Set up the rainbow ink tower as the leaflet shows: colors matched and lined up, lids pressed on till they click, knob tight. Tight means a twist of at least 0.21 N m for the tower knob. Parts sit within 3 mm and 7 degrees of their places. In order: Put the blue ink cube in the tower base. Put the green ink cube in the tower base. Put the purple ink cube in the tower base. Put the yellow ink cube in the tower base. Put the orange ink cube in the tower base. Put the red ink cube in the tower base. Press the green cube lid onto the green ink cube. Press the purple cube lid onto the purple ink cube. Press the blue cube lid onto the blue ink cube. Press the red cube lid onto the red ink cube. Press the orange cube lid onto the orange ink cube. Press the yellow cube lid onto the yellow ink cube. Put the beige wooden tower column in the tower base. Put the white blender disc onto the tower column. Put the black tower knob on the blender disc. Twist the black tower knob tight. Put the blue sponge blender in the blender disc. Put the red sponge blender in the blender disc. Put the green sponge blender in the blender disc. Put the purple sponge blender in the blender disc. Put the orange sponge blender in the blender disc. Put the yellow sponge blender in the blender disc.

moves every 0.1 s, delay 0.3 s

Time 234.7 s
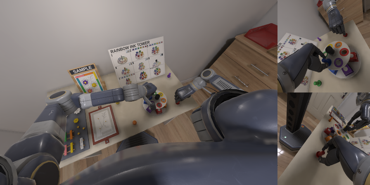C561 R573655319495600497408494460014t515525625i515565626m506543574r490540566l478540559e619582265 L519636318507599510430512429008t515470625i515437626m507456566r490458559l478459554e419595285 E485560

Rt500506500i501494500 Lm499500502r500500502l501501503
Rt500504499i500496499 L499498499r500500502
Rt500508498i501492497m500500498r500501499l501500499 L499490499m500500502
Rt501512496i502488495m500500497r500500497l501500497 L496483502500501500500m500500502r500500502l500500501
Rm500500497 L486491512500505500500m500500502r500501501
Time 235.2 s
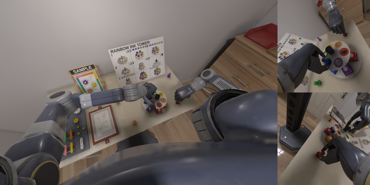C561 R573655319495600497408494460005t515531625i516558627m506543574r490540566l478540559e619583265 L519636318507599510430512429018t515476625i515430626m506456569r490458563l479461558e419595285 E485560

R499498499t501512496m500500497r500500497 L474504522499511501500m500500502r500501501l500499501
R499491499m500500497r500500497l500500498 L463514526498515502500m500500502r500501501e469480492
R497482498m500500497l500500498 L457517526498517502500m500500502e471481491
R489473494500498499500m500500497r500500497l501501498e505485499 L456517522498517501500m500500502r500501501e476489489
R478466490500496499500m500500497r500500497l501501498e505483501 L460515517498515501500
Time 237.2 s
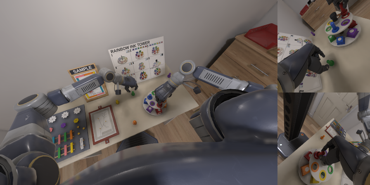C561 R534631306496600496419495442004t516532624i516557626m507545563r490542556l478542551e618575282 L488647335505600502407505464018t515476625i515429626m506457574r490460566l479461559e402589277 E485560

R499500498
R499501497499500501500
R499503497
R499505498
hold
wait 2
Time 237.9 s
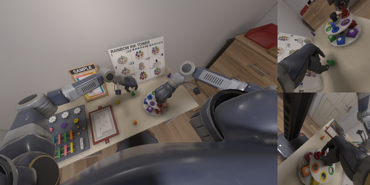C561 R534633305495600495419493442004t516532624i516557626m507545563r490542556l478542551e618576282 L488647335505600502407505464018t515476625i515429626m506457574r490460566l479461559e402589277 E485560

R499502499t501506498i501494498 L502511499t500494500i500508500e506504499
R500505499t499500500i500499500 L504522499e509508499
R500505499t500499500i500502500 L503521498t500494500i501508500
R499502499t500498500i499503500 L500513498t500495500i501508500
R499501499t501497500i500504500 L499505499t500495500i501508500
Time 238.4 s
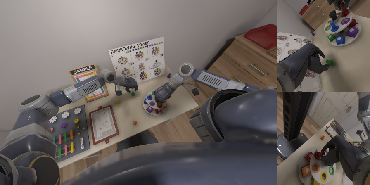C561 R534635305495600496419493442005t516531624i516558626m507545563r490542556l478542551e618577282 L489652335505600502407505464014t515474625i515433626m507457574r490460566l479461559e403591277 E485560

R500501499t500493500i499509500m500500502r500499502l500499502 Lt500495500i501508500
Ri500509500m500497504r500497503l500499504 Lt500497499i501505498
Ri499507500m500500505r500499506l500499503 Lt501493497i502509496m500500499r500500499l500500499
Rt500499500m500500506l501497503 Lt501488496i502512495m500500497r500500497l500500497
Rm500500506r500499503l501498503 Lt502486496l501500497
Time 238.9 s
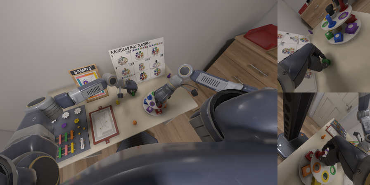C561 R534637305495600496419493442014t515526625i516565626m507545564r490541557l478541552e617578282 L490657335505600502407506464004t515468625i516442627m506457574r490460566l479461559e405594277 E485560

R499498498m500500506r500500502l501499503 Lm500500497r500500497
R499491499m500499503r500500502 Li502512496m500500497r500500497l501499498
R500483502500501499500m499500502r500500502 L500497499m500500497l500500498
R503479515500505499500r500500502l500500501 L499491499m500500497r500500497l500500498
R508480529500510500500l500500501e501489505 L501483499500501500500t501488496m500500497r500500497l500500498
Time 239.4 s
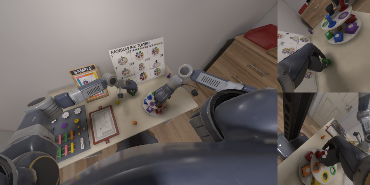C561 R534636305495600495419493442018t515523625i515570626m507543573r490540563l479538558e617578281 L490657335505600502407505464003t515468624i516443626m507457571r490460562l479461556e405594277 E485560

R512485539500513500500e500491506 L511475499500503500500
R515489545501515500500e499495506 L523470498500504500500m500500497r500499498l500499498
R517492548501517500500e499496506 L534469495500505500500
R519495548501518500500e498495508 L540470492500507500500
R520500545501518500500 L543472488500507500500t502488497m500499498r499499499l500499499
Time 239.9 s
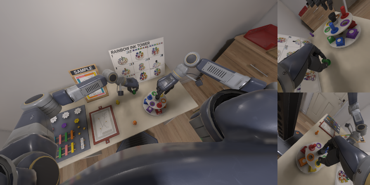C561 R538627320495600496410494456018t515523625i515570626m506543574r490540566l479539559e618573284 L493648335505600502406506466003t515468624i516443626m507456566r490460558l479460553e405591279 E485560

R519505542500518500500 L542475486500507500500e527485520
R518511539500518499500 L539477486500506500500e527486518
R519515537501518499500 L535482488500505499500r500499499e526490514
R521518536501517499500 L528492491500504499500
R522520536501517499500 L521502494
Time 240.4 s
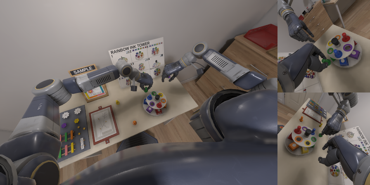C561 R548627345494600498401494489018t515523625i515570626m506543574r490540566l479539559e616573287 L515633331505600501402505478004t515468624i516443626m507455563r490458557l478458552e416582291 E485560

R521521537501518500500 L511507496500501500500
R521520539501517499500e490508514 L503507497
R519518537501515499500e489505517 L500505498501501499500
R515515533501513499500e488506517
R510514525501510499500e488507515 L499499499500500500500
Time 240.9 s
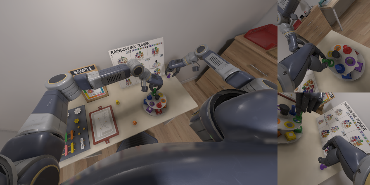C561 R559638367494600500403494522018t515523625i515570626m506543574r490540566l479539559e612578291 L527632328505600501402505483004t515468624i516443626m507455563r490458556l478458551e427580295 E485560

R507515518501507499500e489507512
R504513509501504500500e492507508
R500509503
R499504499
hold
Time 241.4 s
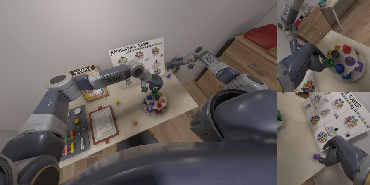C561 R566647382495600501409495541018t515523625i515570626m506543574r490540566l479539559e606581299 L528633328505600501401505484004t515468624i516443626m507455563r490458556l478458551e427580295 E485560

Lt503488497r500499499
hold
L499500498501500500500
L499501496503500500500
L499501493505500500500
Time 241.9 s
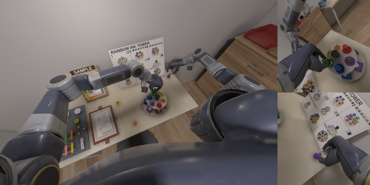C561 R566649383495600502409495541018t515523625i515570626m506543574r490540566l479539559e605583300 L528633328505600501401505484004t516468625i516443626m507455563r490457556l478458551e427581295 E485560

L499502494504500500500
L499504497
hold
hold
hold
